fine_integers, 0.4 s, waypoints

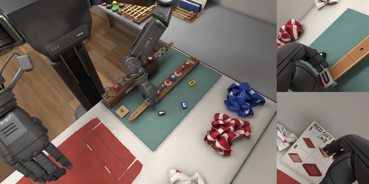R 572 -221 401, 0 0 -100, 100 0 0, 81, tips 13 -10 103, 18 89 104, 3 89 105, -11 90 102, -24 88 86. L 468 121 45, 0 0 -100, -100 -4 0, 36, tips 12 -15 105, 21 -64 105, 5 -64 106, -8 -35 51, -18 -33 46. Base. Camera 772 -135 723, -46 31 -83, 67 74 -9
57155,-22130,40064,-22209,-22201,42,8060,1254,-1029,10331,1775,8900,10427,331,8949,10526,-1055,8992,10217,-2367,8785,8576,46797,12051,4501,-22615,21772,67,3624,1240,-1479,10461,2065,-6360,10549,545,-6368,10573,-810,-3533,5103,-1810,-3336,4626,0,0,0

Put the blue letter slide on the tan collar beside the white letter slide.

57149,-22141,40066,-22214,-22205,51,8060,1253,-1026,10332,1776,8898,10428,330,8947,10526,-1056,8989,10218,-2367,8783,8577,46944,12215,6764,-22808,21578,85,3657,1255,-1462,10464,1965,-6349,10549,542,-6348,10572,-810,-3535,5401,-1810,-3236,4926,-8,4,1
